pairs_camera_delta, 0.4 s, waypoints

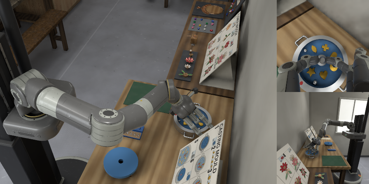R 271 120 1432, 55 47 69, 40 58 -71, 16, tips 0 -22 158, 30 109 169, 0 17 160, -30 108 169. Camera 1122, -1 -72 -69

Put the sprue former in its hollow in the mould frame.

position x=+0 y=+3 z=+3 rotation rx=+0.0 ry=-0.3 rz=-0.4 grip=-15 thumb thumb_x=+0 thumb_y=+1 thumb_z=-1 index index_x=+0 index_y=+6 index_z=-5 middle middle_x=+0 middle_y=-3 middle_z=-2 ring ring_x=+0 ring_y=+0 ring_z=+0
